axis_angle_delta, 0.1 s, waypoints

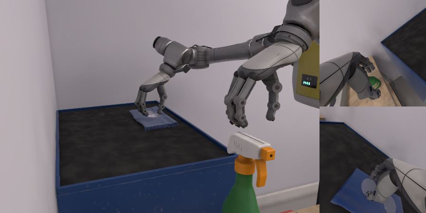R 607 -291 45, 2 1 -100, 100 0 2, 38, tips 14 23 134, 25 75 135, 6 79 135, -11 73 131. L 559 221 164, 0 0 -100, -100 0 0, 62, tips 12 -12 134, 24 -90 136, 7 -90 136, -11 -91 132. Camera 912 672 330, -32 -91 -26, -94 33 -2

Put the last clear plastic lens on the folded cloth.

right position: 0.0 -0.6 -1.4; rotation: -0.04 0.96 -0.27 0.4; gripper: 2.3; thumb: 0.0 0.5 -0.1; index: 0.0 -0.1 0.0; middle: 0.0 -0.2 -0.1; ring: 0.0 0.0 0.0
left position: 0.0 0.0 0.0; rotation: 0.59 -0.64 0.48 0.3; gripper: 6.3; thumb: 0.0 0.0 0.0; index: 0.0 0.0 0.0; middle: 0.0 0.0 0.0; ring: 0.0 0.0 0.0
